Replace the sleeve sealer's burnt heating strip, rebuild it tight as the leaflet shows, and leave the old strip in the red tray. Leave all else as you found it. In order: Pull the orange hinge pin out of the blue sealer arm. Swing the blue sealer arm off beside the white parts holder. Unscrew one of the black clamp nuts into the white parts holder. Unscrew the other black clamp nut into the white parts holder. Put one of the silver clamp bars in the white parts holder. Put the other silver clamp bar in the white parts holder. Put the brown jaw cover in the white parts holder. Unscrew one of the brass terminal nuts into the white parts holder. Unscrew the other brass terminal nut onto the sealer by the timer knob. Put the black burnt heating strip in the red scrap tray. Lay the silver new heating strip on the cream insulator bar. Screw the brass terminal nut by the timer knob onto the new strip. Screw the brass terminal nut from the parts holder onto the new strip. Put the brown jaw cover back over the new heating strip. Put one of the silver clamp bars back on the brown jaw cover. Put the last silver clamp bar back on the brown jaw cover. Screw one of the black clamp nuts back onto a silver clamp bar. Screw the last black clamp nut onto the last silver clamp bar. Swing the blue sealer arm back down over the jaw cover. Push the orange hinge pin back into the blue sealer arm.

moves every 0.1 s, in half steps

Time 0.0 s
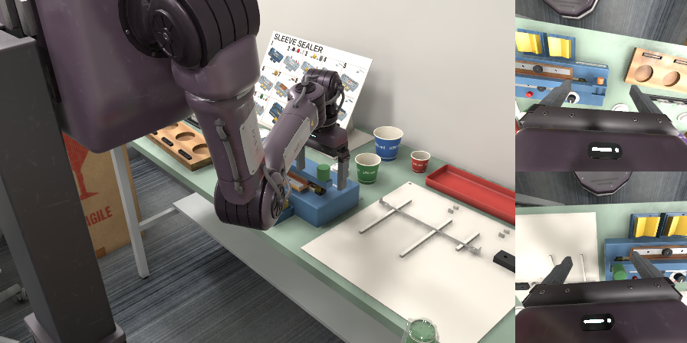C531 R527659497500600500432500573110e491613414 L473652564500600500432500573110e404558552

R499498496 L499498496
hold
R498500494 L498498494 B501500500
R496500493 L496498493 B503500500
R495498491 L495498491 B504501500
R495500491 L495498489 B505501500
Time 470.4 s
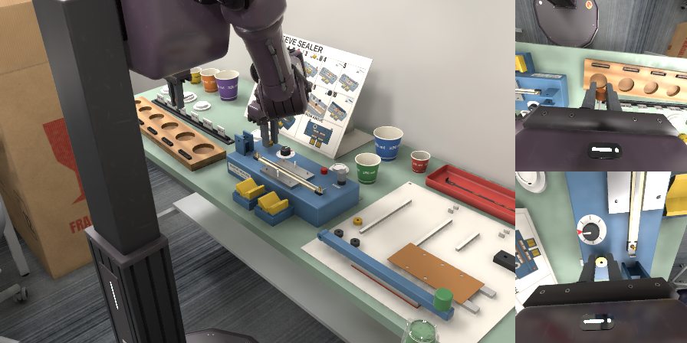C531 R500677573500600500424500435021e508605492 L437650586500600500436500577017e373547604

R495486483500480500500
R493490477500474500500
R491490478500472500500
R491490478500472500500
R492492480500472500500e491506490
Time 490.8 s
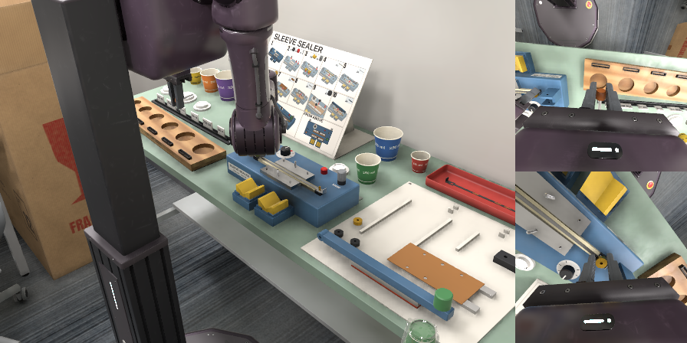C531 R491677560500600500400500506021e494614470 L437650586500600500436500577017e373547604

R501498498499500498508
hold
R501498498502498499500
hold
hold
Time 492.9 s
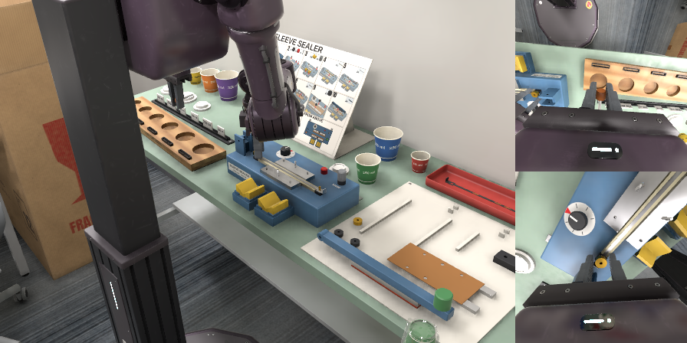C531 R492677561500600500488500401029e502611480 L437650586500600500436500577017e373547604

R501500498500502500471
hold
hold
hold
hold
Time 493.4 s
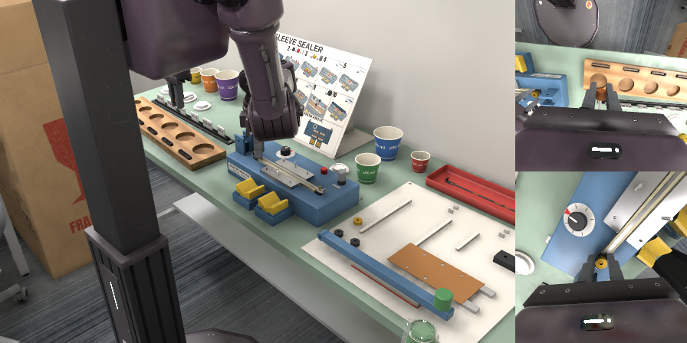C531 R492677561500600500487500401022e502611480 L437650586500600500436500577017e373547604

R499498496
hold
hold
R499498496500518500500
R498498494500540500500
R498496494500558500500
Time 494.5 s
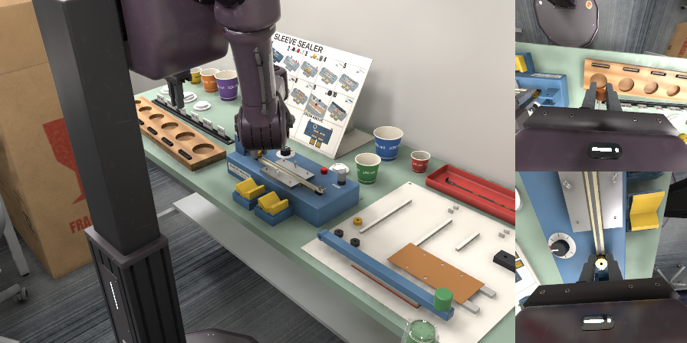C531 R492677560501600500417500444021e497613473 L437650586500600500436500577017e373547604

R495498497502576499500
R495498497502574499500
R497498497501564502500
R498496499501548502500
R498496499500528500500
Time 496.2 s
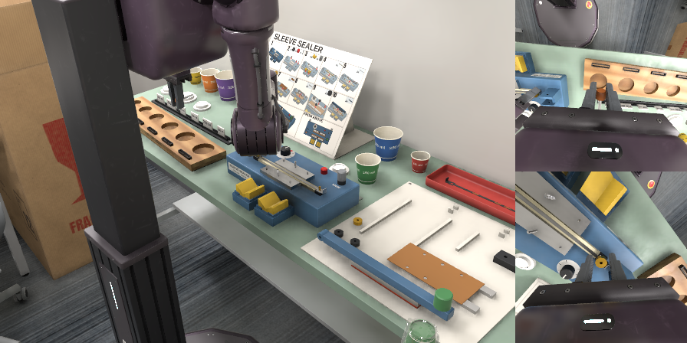C531 R491677559501600500400501506029e494614470 L437650586500600500436500577017e373547604

R501500498500476500500
R501500498500450500500
R504498499500428500500
R504498499500414500500
R504498501500408500500
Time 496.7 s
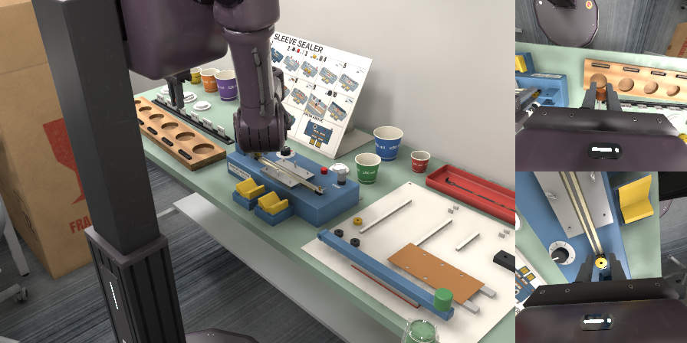C531 R491677560501600500410501456029e496613472 L437650586500600500436500577017e373547604

R504500501498406501500
R504498501498408501500
R502498499500412500500
R502498499500424500500
R502500499500442500500
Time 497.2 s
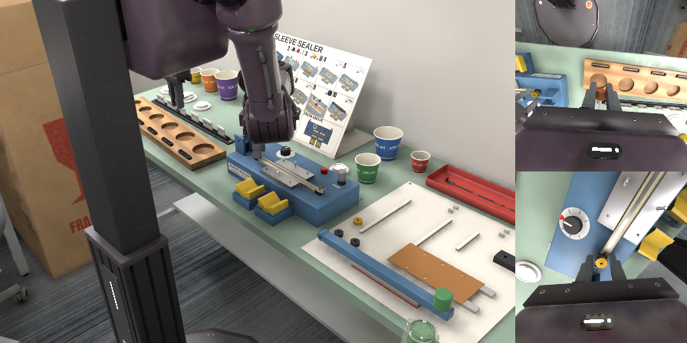C531 R492677561501600500478500402029e501612478 L437650586500600500436500577017e373547604

R500498500501468502500
R499498498
hold
R499500496500500500500
R499500496500500500471
R501498498
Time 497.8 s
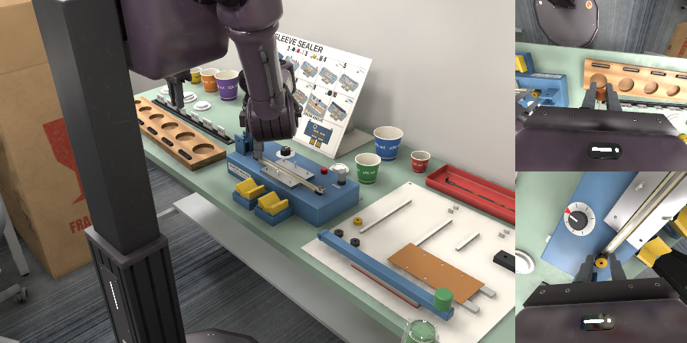C531 R492677561500600500488500401029e502611479 L437650586500600500436500577017e373547604

hold
hold
hold
hold
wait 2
R499498496500520500500
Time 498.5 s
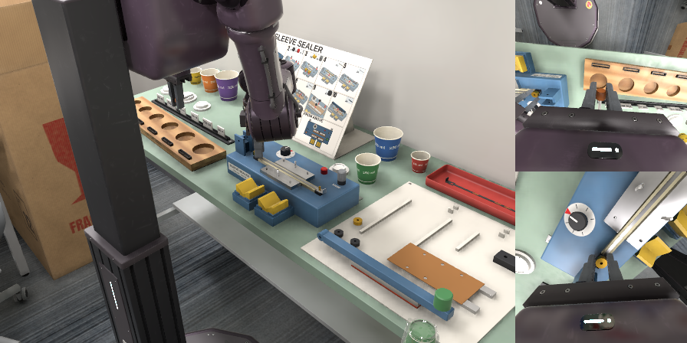C531 R492677561500600500487500401021e502611480 L437650586500600500436500577017e373547604

R499498496500540500500
R496500495500558500500
R496500495500570500500
R496500495500574500500
R496500495500576500500
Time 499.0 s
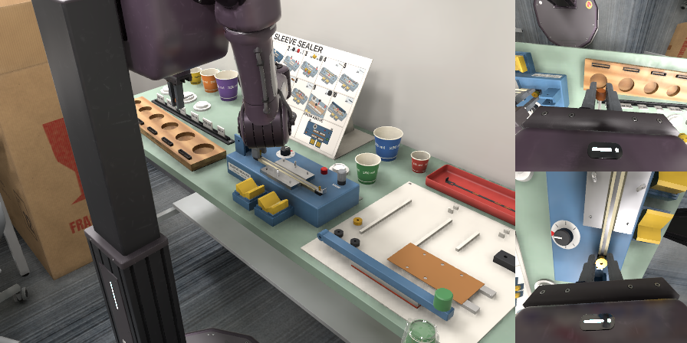C531 R492677560500600500437500422021e498613475 L437650586500600500436500577017e373547604

R496500495502576499500
R496500495502576499500
R495500497500576500500
R497500497500574500500
R498498499502562499500
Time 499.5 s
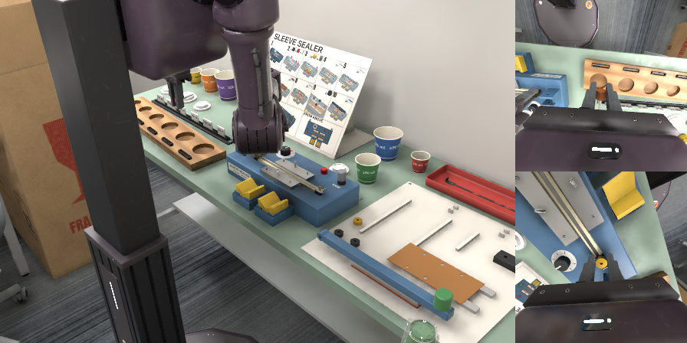C531 R491677559501600500401501483021e495614471 L437650586500600500436500577017e373547604

R498498499502548499500
R499498498500526500500
R499498498500508500500
hold
hold
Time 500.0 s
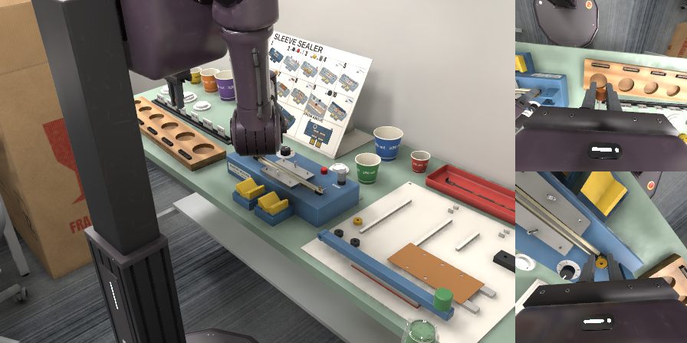C531 R491677559501600499400501506021e494614470 L437650586500600500436500577017e373547604

R499498498502500499515
R499498498502500499508
hold
hold
hold
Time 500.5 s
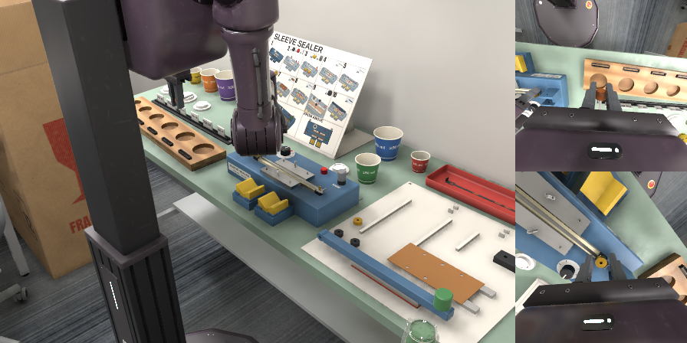C531 R491677560501600500400501506030e494614470 L437650586500600500436500577017e373547604

hold
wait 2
R501500498500476500500
R504500499500450500500
R504498499500428500500
R502498499500414500500
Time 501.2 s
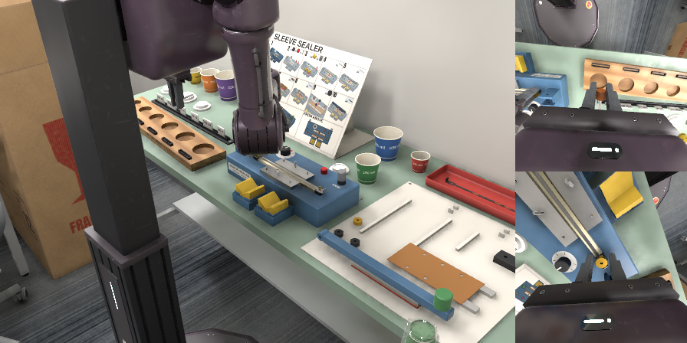C531 R491677560501600500404501472029e495614471 L437650586500600500436500577017e373547604

R502498499500408500500
R502498499498408501500
R502498501498408501500e519492534
R502498501501410502500
R504500499501424502500
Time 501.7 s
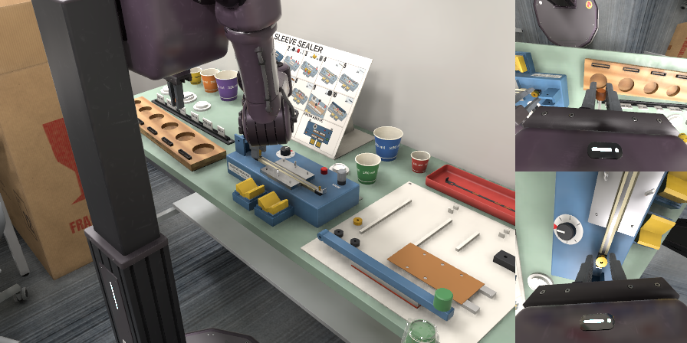C531 R492677561501600500453501412029e500612477 L437650586500600500436500577017e373547604

R502500499500442500500
R501498498500468500500
R499498498500490500500
hold
hold
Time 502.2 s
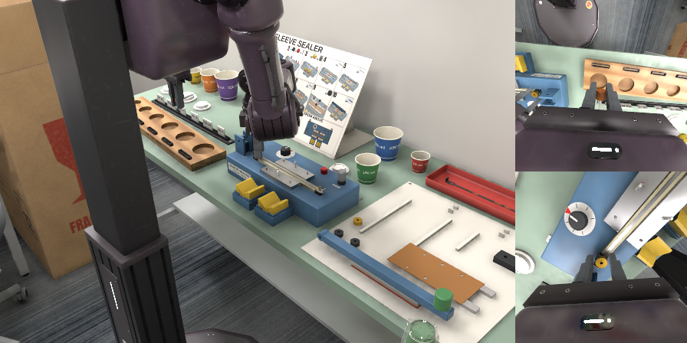C531 R492677561500600500488500401029e502611480 L437650586500600500436500577017e373547604

R501498498500500500471
hold
hold
hold
hold
hold
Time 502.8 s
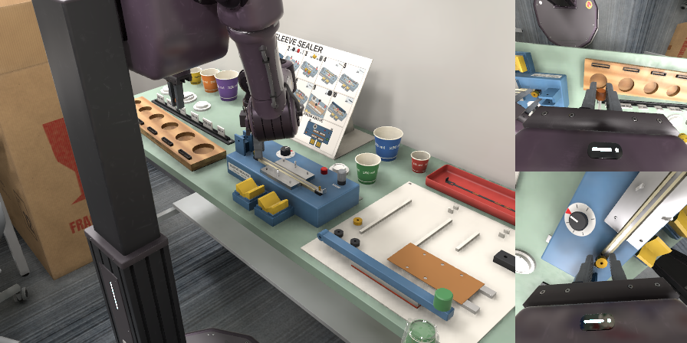C531 R492677561500600500488500401029e502611480 L437650586500600500436500577017e373547604

hold
hold
hold
hold
R499498496500520500500
R499498496500542500500
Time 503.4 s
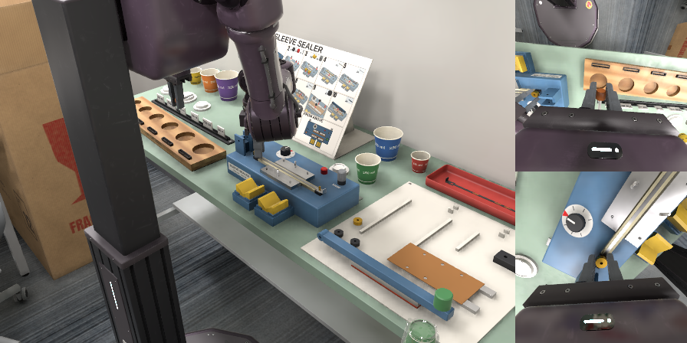C531 R492677561501600500477500403021e502611480 L437650586500600500436500577017e373547604

R498498494500558500500
R498500494500570500500
R499498496502574499500
R499498496502576499500
R497498497501576502500
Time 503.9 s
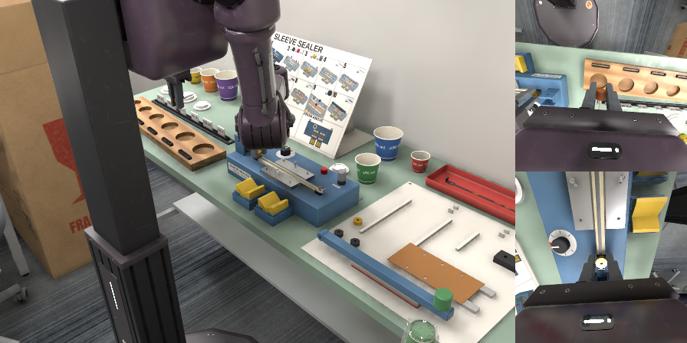C531 R492677560501600500421500438021e497613474 L436650586500600500436500577017e373547604

R497498497501574502500
R497498497502574499500
R497500497502574499500
R498500499500562500500
R499500498500546500500
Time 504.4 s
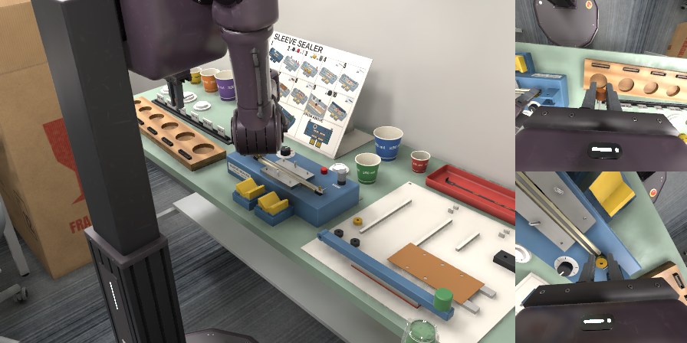C531 R491677559501600499400501498021e495614471 L436650586500600500436500577017e373547604

R499500498502526499500
hold
hold
R501498498500500500500 L501494498
hold
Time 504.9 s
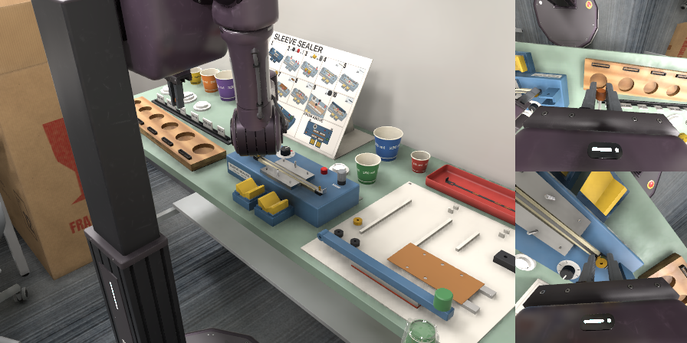C531 R491677559501600500400501507021e494614470 L437650586500600500436500577017e373547604

L499496496
L499498496
R499498498500500500500 L499494496
L501494498
L501496498
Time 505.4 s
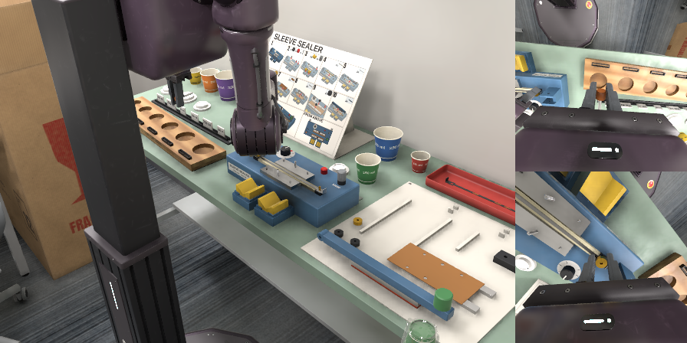C531 R491677559501600500400501507021e494614470 L437649586500600500436500577017e373547603

hold
R501498498500500500514
R501498498500500500508
hold
hold
R499500496
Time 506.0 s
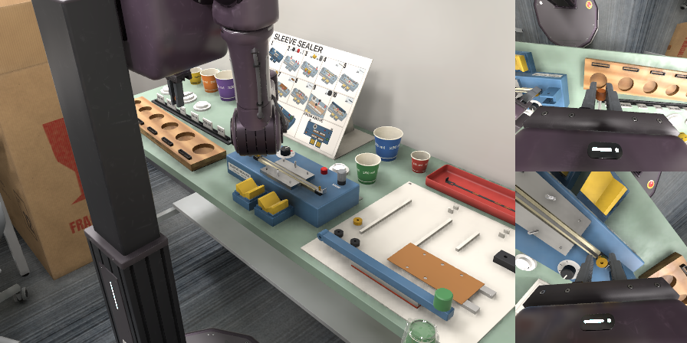C531 R491677560501600499400501507029e494614470 L437649586500600500436500577017e373547603

hold
hold
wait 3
R501494496500498500500
R501490496
R499492498502498499500
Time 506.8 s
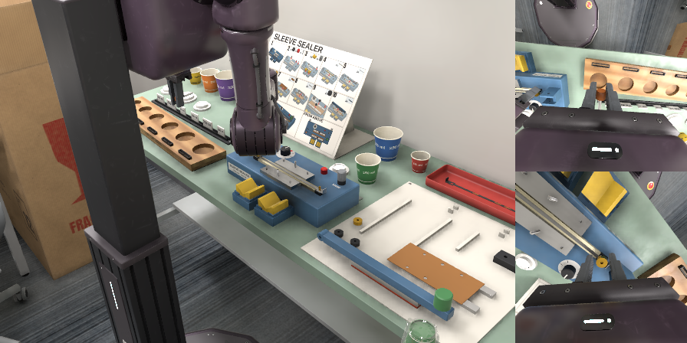C531 R491676559501600499400501506029e494614470 L437649586500600500436500577017e373547603

hold
hold
R501502498500476500500
R502504499500450500500
R504502501501430502500
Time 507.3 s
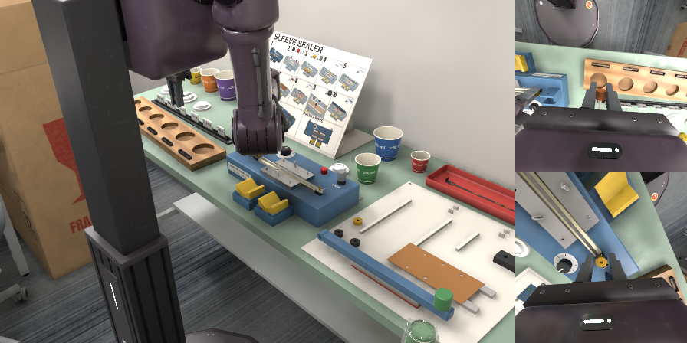C531 R491677560501600500402501480029e495614471 L437649586500600500436500577017e373547603

R504498499500414500500
R504498499500408500500
R504498499500408500500
R502498499498408501500
R502498501500410500500
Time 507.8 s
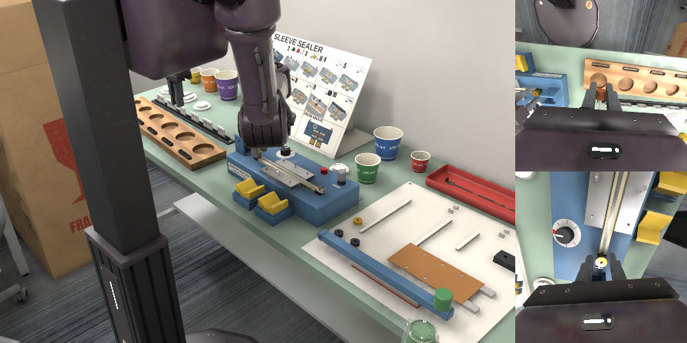C531 R492676560501600500445500416029e498613476 L437649586500600500436500577017e373547603

R500500500500422500500
R501500498500442500500
R500498500500468500500
hold
hold
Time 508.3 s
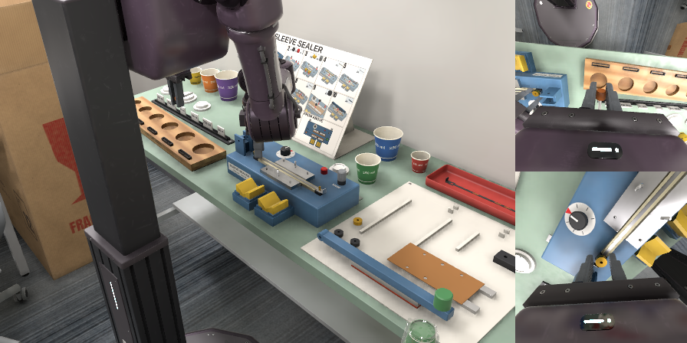C531 R492677561501600500488500401029e501611479 L437649586500600500436500577017e373547603

hold
hold
hold
R501502498
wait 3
R499498496500500500471
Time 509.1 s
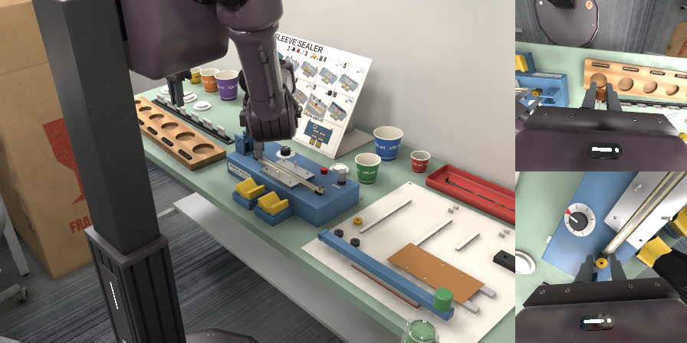C531 R492677561501600500487500401029e501611479 L437649586500600500436500577017e373547603

hold
hold
hold
hold
hold
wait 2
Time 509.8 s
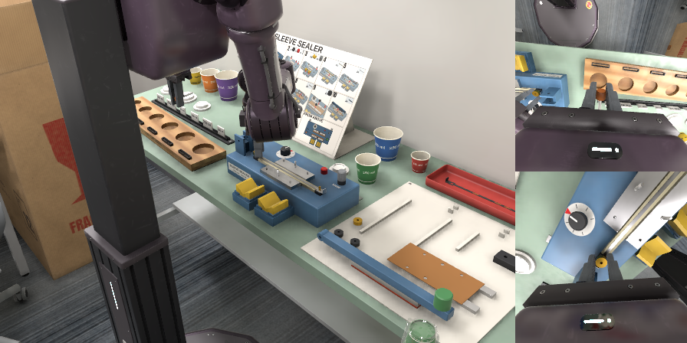C531 R492677561501600500487500401021e501611479 L437649586500600500436500577017e373547603

R501500496500518500500
R501500496500540500500
R500500494500558500500
R498500494500570500500
R498500494500574500500
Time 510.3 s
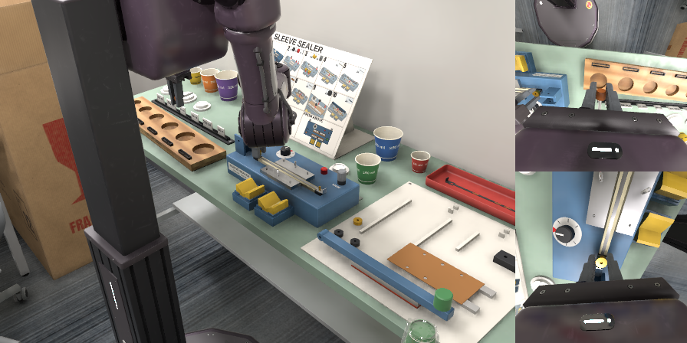C531 R492677560501600500442500418021e498612476 L436649586500600500436500577017e373547603

R498500494500574500500
R499500496502574499500
R499500496502576499500
R499500496501576502500
R497500497500572500500
